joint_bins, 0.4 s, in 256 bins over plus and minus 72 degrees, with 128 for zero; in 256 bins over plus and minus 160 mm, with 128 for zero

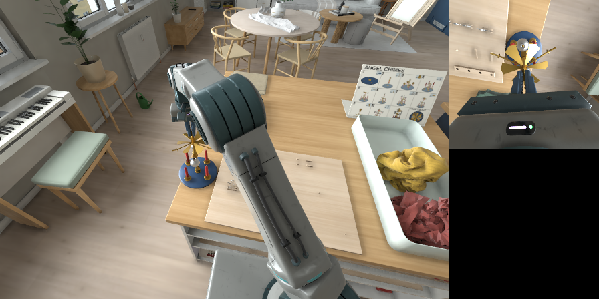R joints -50 40 -18 75 13 66 17, 528 383 261, 0 0 -100, -25 97 0, 5. Torso joints 614. Base. Head 10 48. Camera 2 164 784, 66 12 -74, 17 -99 0

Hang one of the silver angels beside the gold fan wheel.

128 128 128 127 128 129 128 45 128 128 128 128 128 128
